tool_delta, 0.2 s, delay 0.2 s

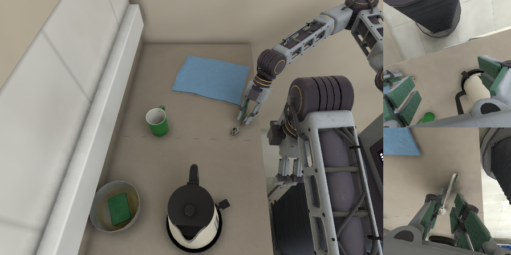R 178 774 530, -31 87 -39, 78 -1 -63, 24. L 190 533 238, 0 100 0, -7 0 -100, 112. Camera 810, -4 85 53, 100 5 0

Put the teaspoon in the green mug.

R504500507 L500500500500500500500
